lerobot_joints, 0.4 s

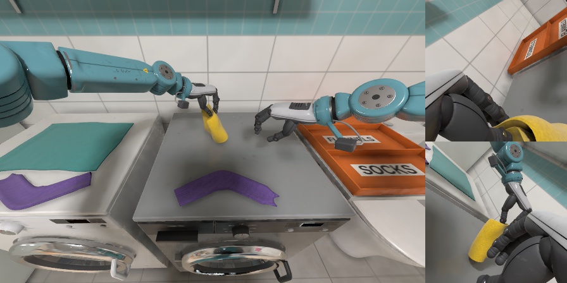R joints 157 51 -147 117 -32 11 138, 547 -156 138, 28 26 -92, 51 78 37, 26, tips 15 26 124, 21 67 125, 4 68 125. L joints 130 14 -129 68 -14 19 135, 700 -3 134, 22 -30 -93, -56 74 -37, 5, tips 12 -32 125, 22 -50 126, 7 -53 126. Torso joints 182. Base. Head 0 40. Camera 209 0 394, 76 0 -65, 0 -100 0
{"right_j1.pos": 157.1, "right_j2.pos": 51.0, "right_j3.pos": -146.9, "right_j4.pos": 117.0, "right_j5.pos": -32.5, "right_j6.pos": 10.6, "right_j7.pos": 137.7, "right_grip.pos": 27, "right_thumb_x.pos": 15.2, "right_thumb_y.pos": 26.2, "right_thumb_z.pos": 124.3, "right_index_x.pos": 21.0, "right_index_y.pos": 67.1, "right_index_z.pos": 125.4, "right_middle_x.pos": 3.8, "right_middle_y.pos": 67.6, "right_middle_z.pos": 125.4, "left_j1.pos": 129.6, "left_j2.pos": 14.4, "left_j3.pos": -128.8, "left_j4.pos": 67.5, "left_j5.pos": -14.5, "left_j6.pos": 19.3, "left_j7.pos": 135.0, "left_grip.pos": 5, "left_thumb_x.pos": 12.4, "left_thumb_y.pos": -31.7, "left_thumb_z.pos": 125.4, "left_index_x.pos": 21.6, "left_index_y.pos": -50.4, "left_index_z.pos": 125.7, "left_middle_x.pos": 7.4, "left_middle_y.pos": -52.7, "left_middle_z.pos": 126.4, "t1.pos": 182.5, "forward.pos": 0.0, "left.pos": 0.0, "turn_left.pos": 0.0, "pan.pos": 0.0, "tilt.pos": 40.2}

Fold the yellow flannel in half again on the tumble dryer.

{"right_j1.pos": 157.0, "right_j2.pos": 51.0, "right_j3.pos": -146.9, "right_j4.pos": 116.9, "right_j5.pos": -32.5, "right_j6.pos": 10.6, "right_j7.pos": 137.7, "right_grip.pos": 28, "right_thumb_x.pos": 15.0, "right_thumb_y.pos": 25.8, "right_thumb_z.pos": 124.4, "right_index_x.pos": 21.0, "right_index_y.pos": 67.8, "right_index_z.pos": 125.0, "right_middle_x.pos": 4.4, "right_middle_y.pos": 68.0, "right_middle_z.pos": 125.7, "left_j1.pos": 131.7, "left_j2.pos": 21.0, "left_j3.pos": -130.3, "left_j4.pos": 77.9, "left_j5.pos": -15.4, "left_j6.pos": 15.1, "left_j7.pos": 133.6, "left_grip.pos": 0, "left_thumb_x.pos": 19.6, "left_thumb_y.pos": -70.8, "left_thumb_z.pos": 107.7, "left_index_x.pos": 18.2, "left_index_y.pos": -26.7, "left_index_z.pos": 113.3, "left_middle_x.pos": 4.7, "left_middle_y.pos": -38.4, "left_middle_z.pos": 118.6, "t1.pos": 182.5, "forward.pos": 0.0, "left.pos": -0.1, "turn_left.pos": 0.0, "pan.pos": 0.1, "tilt.pos": 40.1}
